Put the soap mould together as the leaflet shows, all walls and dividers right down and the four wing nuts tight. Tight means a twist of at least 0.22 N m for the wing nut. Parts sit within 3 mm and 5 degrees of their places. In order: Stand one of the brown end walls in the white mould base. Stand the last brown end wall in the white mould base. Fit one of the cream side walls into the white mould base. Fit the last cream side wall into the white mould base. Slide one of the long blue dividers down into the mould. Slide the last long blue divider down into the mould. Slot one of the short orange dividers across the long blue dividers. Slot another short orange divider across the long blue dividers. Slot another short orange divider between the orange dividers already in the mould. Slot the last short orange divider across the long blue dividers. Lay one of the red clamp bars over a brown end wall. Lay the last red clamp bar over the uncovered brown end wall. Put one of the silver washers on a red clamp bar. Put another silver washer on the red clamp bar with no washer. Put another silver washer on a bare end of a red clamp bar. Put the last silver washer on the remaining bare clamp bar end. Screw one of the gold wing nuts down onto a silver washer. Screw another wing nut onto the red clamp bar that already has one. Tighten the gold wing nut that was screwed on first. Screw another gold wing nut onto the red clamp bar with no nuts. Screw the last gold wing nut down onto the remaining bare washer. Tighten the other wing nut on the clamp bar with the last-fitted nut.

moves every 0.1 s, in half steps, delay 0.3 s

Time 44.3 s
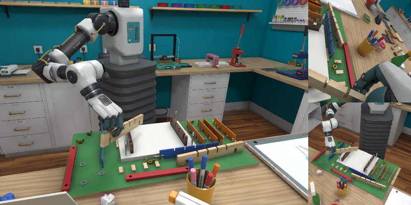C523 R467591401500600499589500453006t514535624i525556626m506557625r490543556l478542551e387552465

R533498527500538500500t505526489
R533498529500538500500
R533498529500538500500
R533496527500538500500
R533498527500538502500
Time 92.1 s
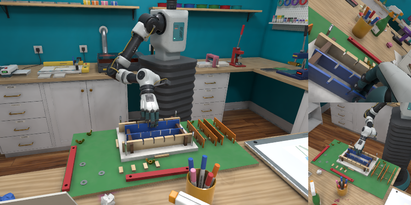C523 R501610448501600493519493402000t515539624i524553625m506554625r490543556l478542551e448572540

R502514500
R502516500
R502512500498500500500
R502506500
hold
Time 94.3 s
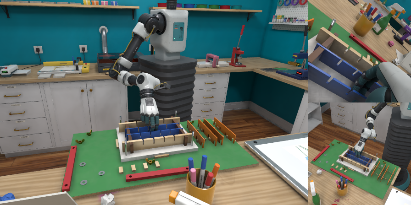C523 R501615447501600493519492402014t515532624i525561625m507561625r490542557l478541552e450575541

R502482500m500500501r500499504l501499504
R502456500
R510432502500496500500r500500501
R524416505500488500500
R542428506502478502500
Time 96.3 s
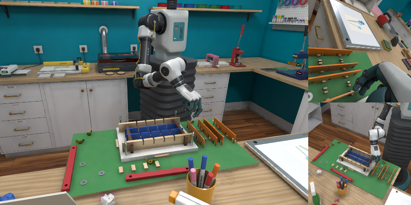C523 R546598453503600497587496451019t515530624i524563625m506564626r490540566l479539559e489583528

R570496509500462500500
R570496511500462502500
R572496513502462502500
R570496511502462500500
R568508511500464500500
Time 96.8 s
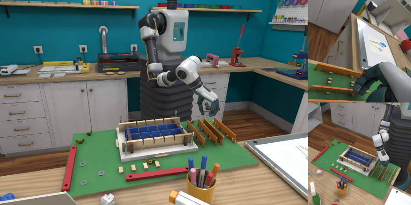C523 R565598455502600499599498484019t515530624i524563625m506564626r490540566l479539559e508579523

R566528511500464502500
R550544508500474502500
R528552505500486500500
R508544504
R500520504
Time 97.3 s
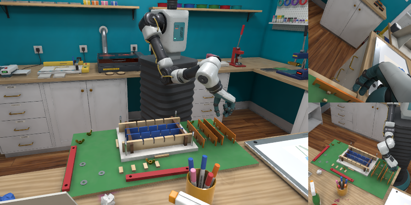C523 R583601457500600500598499518019t515530624i524563625m506564626r490540566l479539559e525570518

hold
R500496502
hold
hold
hold
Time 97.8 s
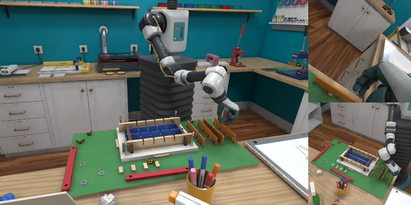C523 R586610458501600501597499524019t515530624i524563625m506564626r490540566l479539559e528569518

hold
R498494504
R498494504500498500500
hold
R500498502500500500500
hold
R502500504
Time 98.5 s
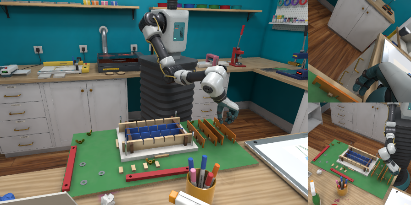C523 R586609458501600501597499525019t515530624i524563625m506564626r490540566l479539559e527569518

R504512504498500500500
R504528506
R504536504
R502534502
R500518502
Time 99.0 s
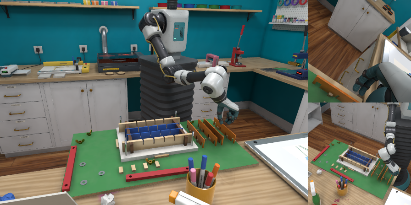C523 R587612458501600500597499525019t515530624i524563625m506564626r490540566l479539559e527570519

R500504502
hold
hold
Rt500504501i500496501m500494500
hold
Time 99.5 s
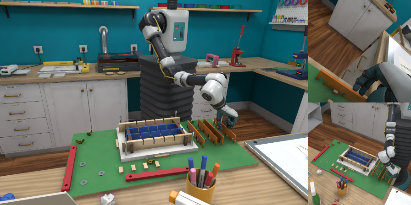C523 R587618458501600500597499525019t515530624i524563625m506564626r490540566l479539559e527570519

Rt500504500i500495500m500494500
Rt500506500i500493500m500494500
Rt500506500i500493500m500494500
Ri499493500m500494500
Rt500506499i499495499
Rt501507498i499495498m499497498r500500499
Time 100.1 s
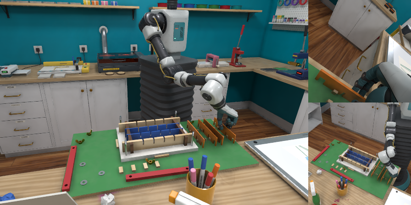C523 R587618458501600500597499525006t515536625i524557626m507556626r490540566l479539559e527570519

Rt502514495i498494497m499494496r500500497l500500498
Rt502519492i498491496m499492495l501500497
Rr500500497
Rt502518493i498490496m499491495r500500497l501501497
Rr500500497
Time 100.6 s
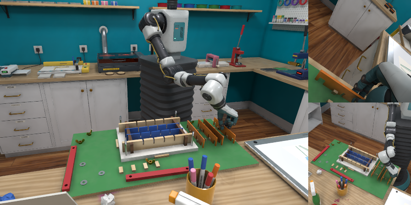C523 R587618458501600500597499525000t515539624i524553626m506553626r490540564l479539558e527570519

Rr500500497l500500498
Rr500500497l500500498
R500482502
R500456502m500491496r500501497l500501498
R500428502
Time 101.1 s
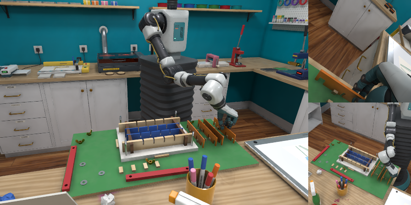C523 R587618458501600500597499525000t515539624i525553626m506553625r490540560l479540554e527570519

R500404504
R488398502r499501499l500501499
R464406497
R434436491
R408470486502500498500r500502499
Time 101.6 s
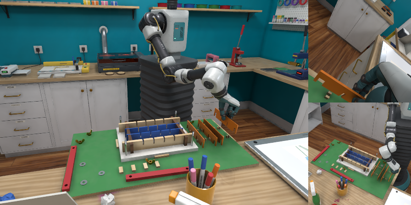C523 R586602458501600499597499525000t515539624i525552626m506553626r490541557l479541552e528569518

R395492484502500496500
R391498482
R391496484
R393496484502498498500
R393498484502498496500
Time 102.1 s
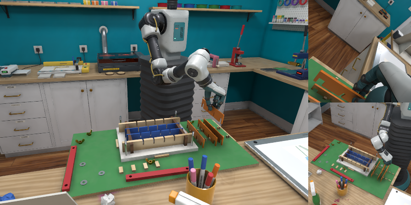C523 R562591453503600500597498524000t515539624i525552626m506553626r490543556l478541551e507572511

R393498484
R393498484500500496500
R395500484
R412512488502500498500
R444528494
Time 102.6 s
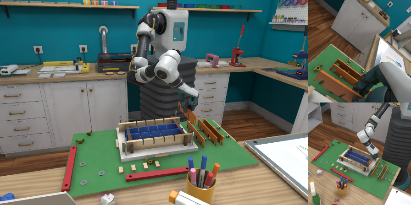C523 R536591449505600501597495525000t515539624i525552626m506553626r490543556l478541551e481569507

R474538497
R492540500
R500532502
hold
hold
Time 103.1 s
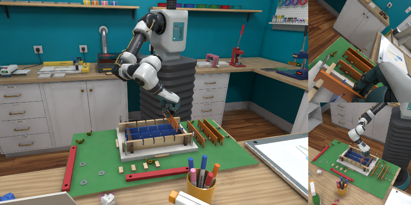C523 R520598446507600502597493525000t515539624i525552626m506553626r490543556l478541551e462562508

hold
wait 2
R504498502496504498500
R504500502494508498500
R502502502496508498500
R500504502m499490495
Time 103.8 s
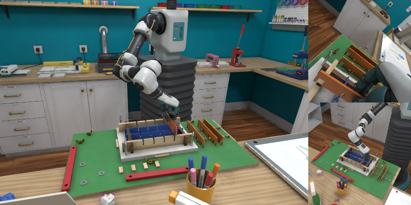C523 R520601446506600501597493525000t515539624i525552626m506553626r490543556l478541551e463563509

R500508502
R502510502
R502516502
R502522502
R502522502
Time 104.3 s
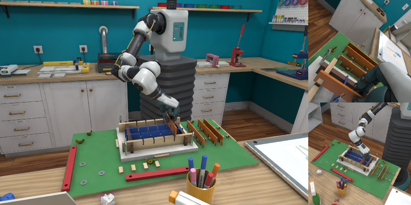C523 R520603446508600499598493521000t515539624i525552626m506553626r490543556l478541551e461564510

R500514502
R498506502
hold
R498500502
R496502500
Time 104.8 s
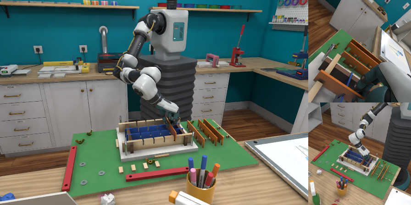C523 R520608446508600499598492521000t515539624i525552626m506553626r490543556l478541551e463566511

R496502500
R496502502
R500502502
R502502502
R502502502
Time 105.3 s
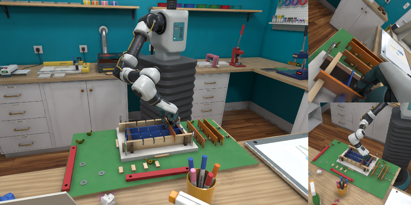C523 R519609446508600499598493521000t515539624i525552626m506553626r490543556l478541551e462566511

R502498502
hold
hold
R502504502
R502512502
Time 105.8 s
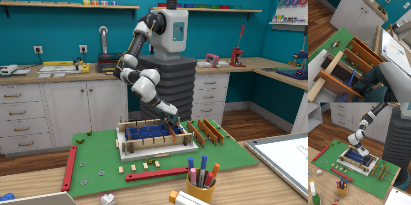C523 R519610446508600499598493521000t515539624i525552626m506553626r490543556l478541551e463566512

R502516502
R502514502
R502508502
hold
hold
R502500502t501509497i498496498m499495497
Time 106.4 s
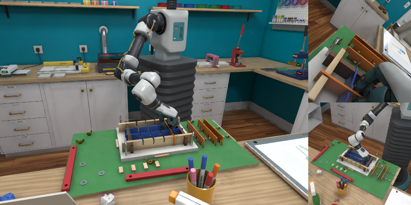C523 R519614446508600499598493521000t515539624i525552626m506553626r490543556l478541551e464567512

Rt501500500i500499500m500499500
Rt500498500i500502500m500502500
Rt500496500i501504500m500504500
Rt500491499i501513500m500511499r500499502l500499502
Rt500491500i499511500r500497503l500499504
Rt500495500i499507500m500506500r500498506l500499503
Rt500500501r500499504l501499505
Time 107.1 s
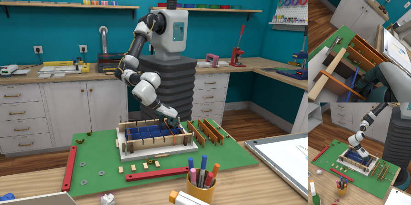C523 R519614446508600499598493521003t515536624i525554626m506555626r490543556l478541551e465567512

Rt500502500
Ri500499500r500500502l501499504
R502484502r500500502l500500502
R502464502r500500502
R506440502r500500502l500500501
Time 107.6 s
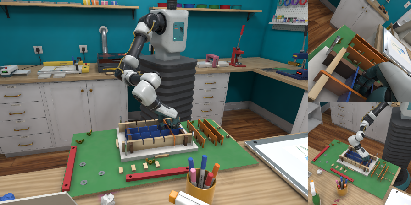C523 R519614446508600499598493521019t515530625i524564626m506563625r490541562l479540557e465567512

R516422505r500500502
R540426506500498502500r500500502
R572450509500498504500
R594476510502498506500
R602492510502496508500
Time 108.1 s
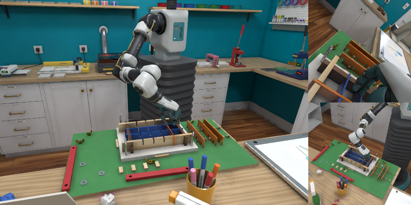C523 R521604446508600498598493521018t515531624i524563626m506563625r490540565l478539559e462564511

R596512508502496508500
R582534507
R556548508500498504500
R528550507
R508536504
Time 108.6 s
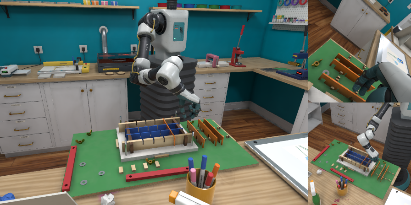C523 R543598448503600500597498524018t515531624i524563626m506563625r490540566l479539560e487571509

R500516502
R500502502
hold
hold
hold
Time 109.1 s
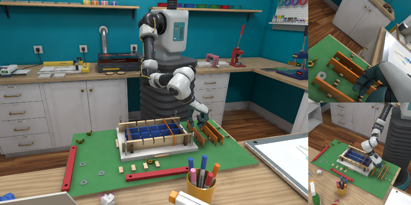C523 R550609448501600500597499524018t515531624i524563626m506563625r490540566l479539560e497573511

hold
R500512504
R500530504500498502500
R500538504
R502532502
R502518504
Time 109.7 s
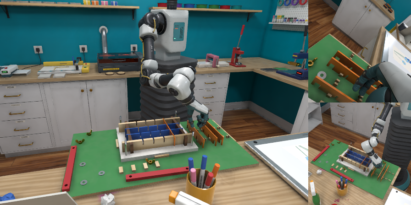C523 R550612449501600500597499525018t515531624i524563626m506563625r490540566l479539560e498574512

hold
R500496502
hold
Rt500504500i500494500m500495500
hold
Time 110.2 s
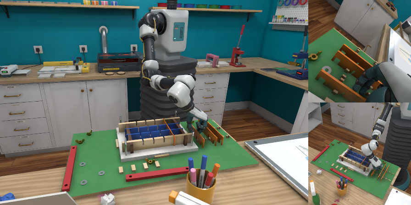C523 R550618449500600500597500525018t515531624i524563626m506563625r490540566l479539560e499574513

Rt500504500i500494500m500494500
Rt500504500i499494500m500494500
Rt500504500i500494500m500494500
Rt500504500i500494500m500494500
Rt500504500
Rt501504499i499496499m500498499
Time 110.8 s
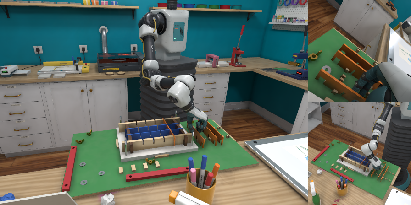C523 R550618448500600500597500525007t515535624i524556626m506557626r490540566l479539560e499574513

Rt501510496i498494497m499496497r500500498l500500498
Rt502517493i497491496m499493495r500500497l501500497
Rt502517493
Rt502517494i497490496m500492496r500500497l501501497
Rr500500497
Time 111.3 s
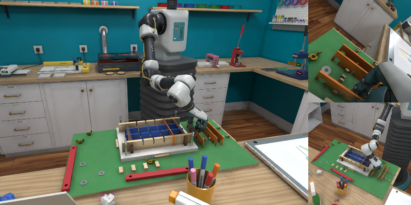C523 R551617448500600500597500525001t515537625i524552626m506553626r490540566l478539559e499574513

Rl500500498
Rr500500497l500500498
R500492504
R500472504r500501497l500501498
R500446502
